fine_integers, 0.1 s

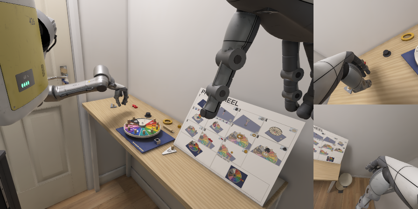R 514 -333 438, 0 0 -100, 100 0 0, 104, tips 9 -10 133, 25 112 135, 7 113 135, -11 113 131. L 341 556 83, 5 6 -100, -72 -69 -8, 16, tips 16 -34 134, 26 -67 136, 7 -67 136, -11 -43 71. Base. Camera 359 -524 519, 17 91 -38, 99 -16 5
51436,-33339,43807,-22193,-22194,9,10370,876,-995,13308,2490,11224,13492,653,11268,13535,-1138,11308,13135,34132,55609,8321,-28171,12065,-340,1613,1593,-3438,13373,2591,-6680,13553,662,-6663,13571,-1054,-4338,7112,0,0,0

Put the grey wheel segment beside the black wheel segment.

51440,-33323,43813,-22196,-22199,24,10370,877,-993,13308,2491,11221,13493,655,11266,13535,-1140,11305,13136,31737,61201,7609,-29708,7212,-95,1611,1609,-3496,13371,2590,-6685,13552,661,-6654,13574,-1057,-4361,7109,-2,1,0
